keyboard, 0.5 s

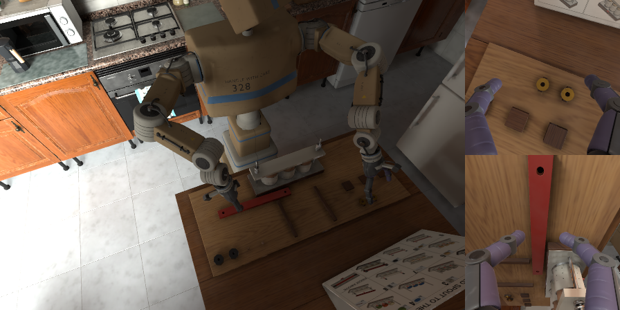R -42 880 411, 24 97 8, -32 0 95, 44, tips 0 -31 146, 0 30 147. L 470 875 433, 37 85 -38, -72 0 -70, 109, tips 0 64 146, 0 -62 147. Base. Camera 963, -6 82 57, 100 7 0

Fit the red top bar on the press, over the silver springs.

R> d50 r5 w11 L> x1
